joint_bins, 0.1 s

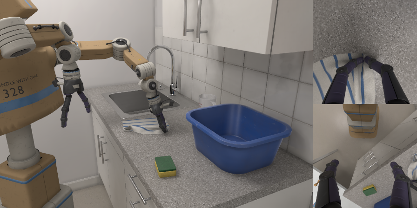R joints 115 -17 -90 87 -84 24 105, 281 38 197, 0 0 -100, 0 100 0, 126, tips 0 -74 146, 0 74 147. L joints 95 42 -120 79 -53 -6 -127, 510 392 17, 30 6 -95, 24 -97 1, 0, tips 0 6 147, 0 -9 147. Torso joints 588. Camera 892 -703 567, -34 88 -34, 93 36 -1

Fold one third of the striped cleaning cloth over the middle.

128 128 128 128 128 128 128 255 128 128 128 128 128 128 131 129 129 129 125 128 130 0 128 128 128 128 128 128 128
